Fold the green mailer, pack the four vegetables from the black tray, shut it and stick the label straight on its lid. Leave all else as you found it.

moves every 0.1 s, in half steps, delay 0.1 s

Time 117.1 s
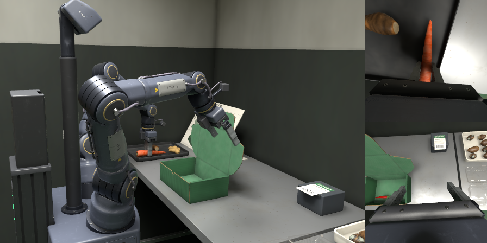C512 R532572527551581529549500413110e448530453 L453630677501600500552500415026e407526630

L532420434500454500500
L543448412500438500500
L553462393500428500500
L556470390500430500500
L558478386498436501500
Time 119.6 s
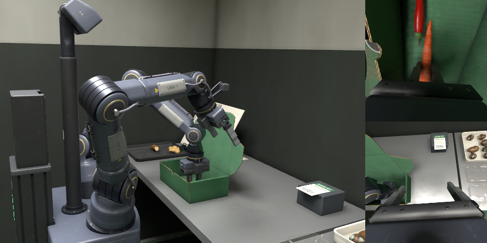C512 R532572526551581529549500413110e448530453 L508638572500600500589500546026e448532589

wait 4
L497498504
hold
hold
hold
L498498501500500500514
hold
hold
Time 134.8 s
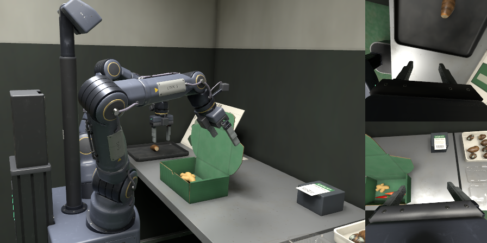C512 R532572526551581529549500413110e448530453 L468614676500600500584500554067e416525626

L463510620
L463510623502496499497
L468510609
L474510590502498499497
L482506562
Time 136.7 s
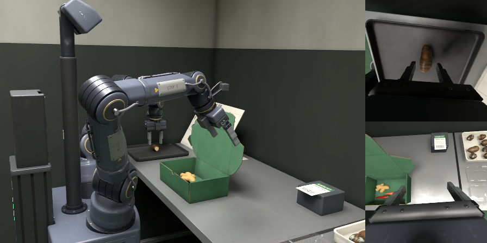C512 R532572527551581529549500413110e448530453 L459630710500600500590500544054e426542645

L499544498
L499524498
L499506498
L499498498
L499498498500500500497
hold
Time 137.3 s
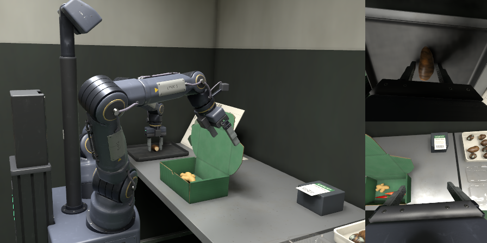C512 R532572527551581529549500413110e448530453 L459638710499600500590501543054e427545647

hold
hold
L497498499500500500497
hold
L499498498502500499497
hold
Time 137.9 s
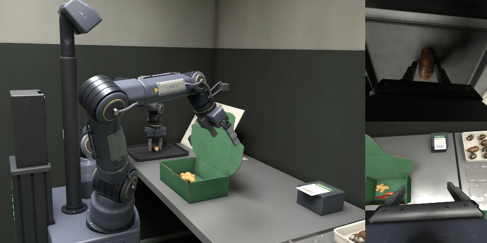C512 R532572527551581529549500413110e448530453 L459638710499600500590501543045e427544647

L500498500500500500497
hold
L499498498500500500497
L499498498
L499498498500500500497
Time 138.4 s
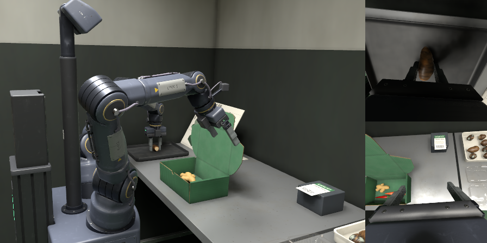C512 R532572527551581529549500413110e448530453 L459637710499600500590501543039e427544647

hold
L497500499500500500497
hold
L499498498500500500497
hold
L499500498499500498497
hold
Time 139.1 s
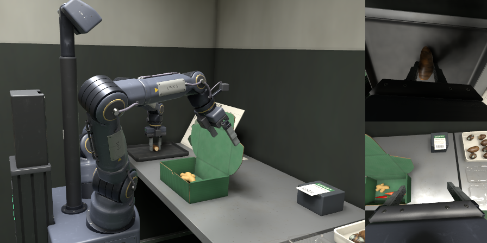C512 R532572527551581529549500413110e448530453 L459637709499600500590501543036e427544647

L497500499500500500500
L497496499
L499474498
L501448497
L505426484502506499500
L508418461500514500500
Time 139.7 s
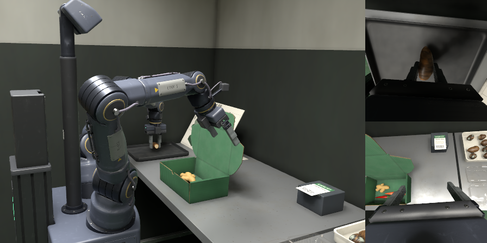C512 R532572527551581529549500413110e448530453 L459630709500600500590500543036e425540644

L517432427500528500500
L526456397500538500500
L529472382500544500500
L529478379498546501500
L527482378498544501500
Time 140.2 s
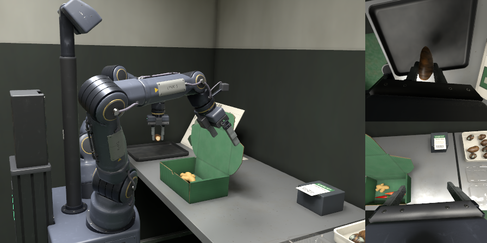C512 R532572526551581529549500413110e448530453 L465617685500600501599500512036e416527629

L528482380500544500500
L533482381500544500500
L540484382498542501500
L546488388498540501500
L553490389498538501500
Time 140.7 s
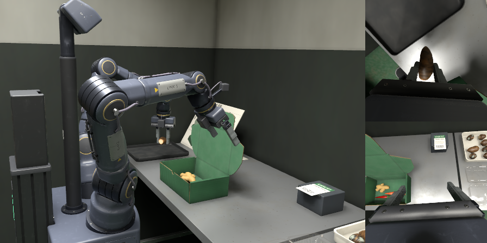C512 R532572526551581529549500413110e448530453 L475613652500600501596501471036e411522621

L559492390498536501500
L566496391499536498500
L569496394499536498500
L569496394499534498500
L570498395499534498500
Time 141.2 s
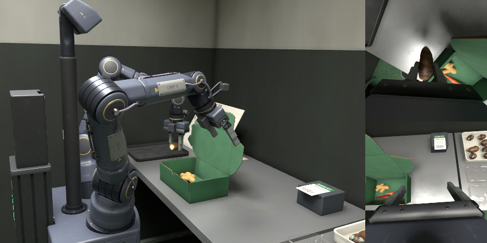C512 R532572526551581529549500413110e448530453 L491611626500600500582501443036e419522617

L567498397500534500500
L569498396500534500500
L569500396499534498500
L564508401499532498500
L554520416499528498500
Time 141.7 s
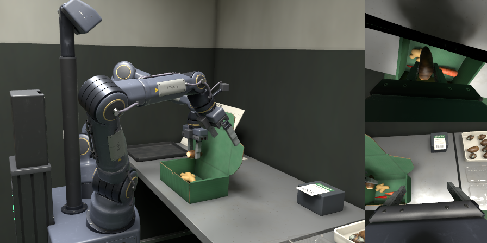C512 R532572526551581529549500413110e448530453 L512612594500600500557501418036e441529606

L536546441500520500500e551532481
L515568473500508500500
L502582492497502499500
L500580500
L499568503
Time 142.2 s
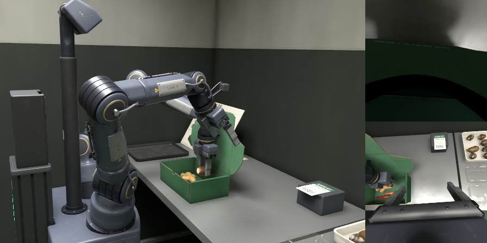C512 R532572526551581529549500413110e448530453 L519628583499600500547500412036e452536603

L496552502500500500514
L496526500
hold
L498498501
hold
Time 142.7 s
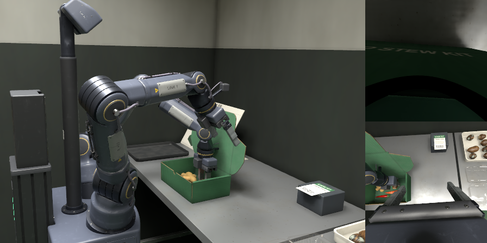C512 R532572526551581529549500413110e448530453 L519637583499600500547500412040e455539603

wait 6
L496500502
hold
hold
L498498501
hold
R498492501 L498492501
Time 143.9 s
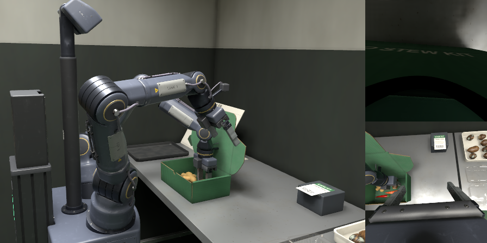C512 R532572526551581529549500413110e448530453 L519637583499600500547500412050e455539603

R498482501e501484502 L498482501e498484501
R496472502e501468502 L497470499e500470500
R496462502e500458500 L497462499e500460500
R497452499e501458502 L498454501e498458501
R497446499e501458502 L498448501e496456500
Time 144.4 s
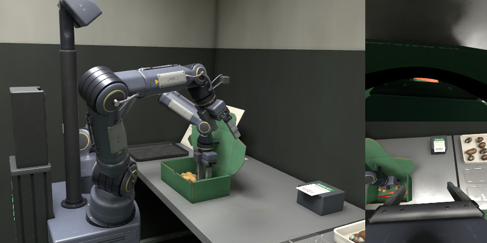C512 R532565526551581529549500413110e448524453 L519630583499600500547500412050e455533603

R496450502e501458502 L498450501e496456500
R496456502e501458502 L498454501e498458501
R498462501e500460500 L498462501e501460502
R497460499e500460500 L498460501e500460500
R496456500e500460500 L497458499e500460500
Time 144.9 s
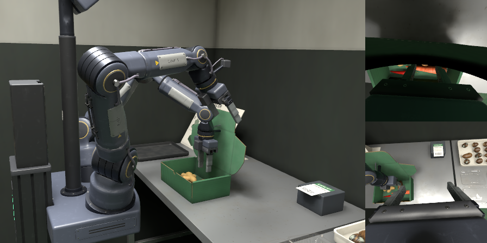C512 R532552526551581529549500413110e448511453 L519617584499600500547500412050e454519603

R496458502e500458500 L497458499e500458500
R496458502e501458502 L498460501e500458500
R498456501e501458502 L498458501e500458500
R497458499e501458502 L498458501e498460501
R496458500e500458500 L498458501e498458501
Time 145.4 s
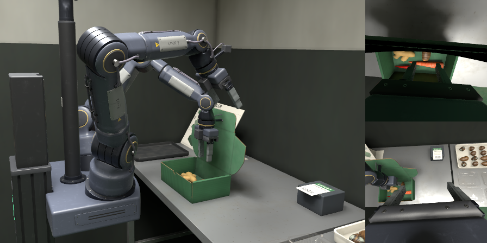C512 R532541526551581529549500413110e448502453 L519607583499600500547500412050e454510603

R496456502e500458500 L496456502e498458501
R496458502e501458502 L496458500e500460500
R498458501e501458502 L497458499e500460500
R498458501e500458500 L498458501e500460500
R496460500e500460500 L498460501e500460500
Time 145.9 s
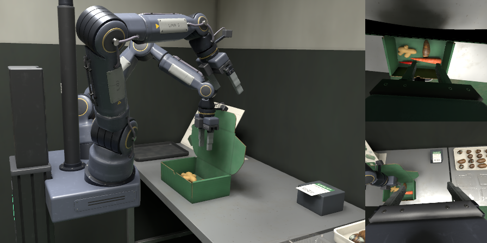C512 R532529526551581529549500413110e448488453 L519594583499600500547500412050e454497603

R496464500e500460500 L498466501e503462501
R496474502e500462500 L497474499e505466502
R496486502e501476502 L496486502e503480501
L496494502e500494500
Le498500501
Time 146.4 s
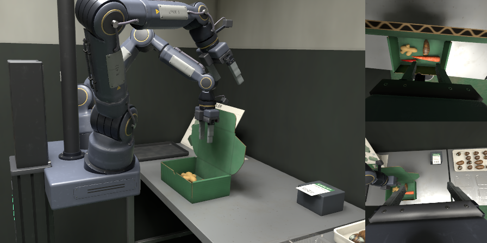C512 R532524526551581529549500413110e448481453 L519589584499600500547500412050e455490603

hold
hold
hold
B496499500
B484496500
B469492501
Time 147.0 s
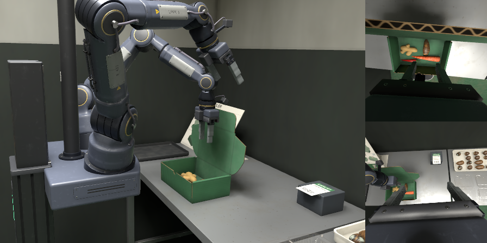C512 R532524526551581529549500413110e447481452 L519589583499600500547500412050e454490602

B460490501
B459490501
B469493501
L506504506500500500500 B484496501
hold
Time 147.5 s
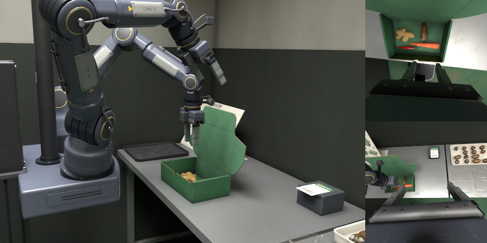C512 R516523512551581529549500413110e433481439 L503588570500600500547500412050e439490589

hold
L498498501
hold
hold
hold
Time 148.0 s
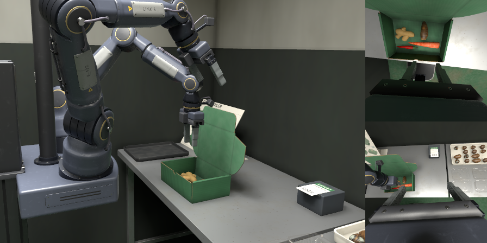C512 R517524513551581529550500413110e433481439 L504589570500600500547500412050e439490589

R498498501
hold
hold
R508536527480472518460 L490486544500530500494
R517574552458444536460 L483472589500560500500
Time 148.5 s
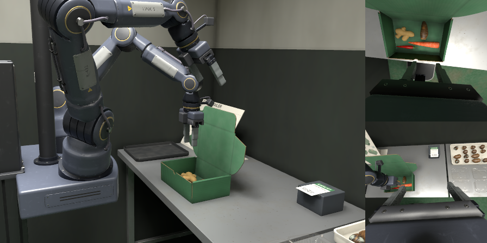C512 R517524513549582529552499415110e436478444 L503588571500600500544500410050e438489592

R525586566451434540460 L481470611499568498500
R525584562454434537460e582462692 L480470609499570498504
R526584556460432531460e592496668 L477468604500570500500
R531586556468430524468 L479468603500570500500
R535584563480428513500 L480468605500572500500
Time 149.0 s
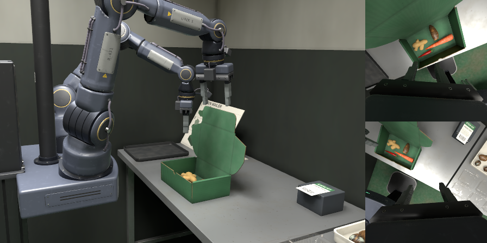C512 R524545528508599509590496456062e454470483 L499581597501600499488499401044e429488607

R537582568491428505500 L482470604503570501500
R545578569498430501500 L489470604501572502500
R553572571500434500500 L503472601499572503500
R562556571499444503500 L534486586496562505500
R569538567498456505500 L560498563495550507500
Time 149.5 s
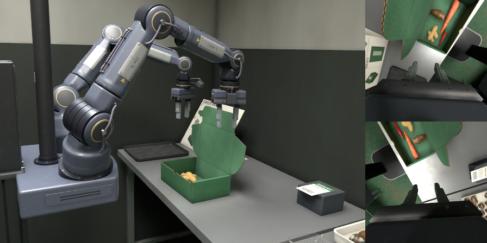C512 R537569549498600499597503526044e479486510 L497573628499600499425498434044e425494622

R562524550498468505500 L560506538497534506500
R543512533500480504500 L546508518497518504500
R523500517501490502500 L528502505499510503500
R510498506 L512500500
L504500500
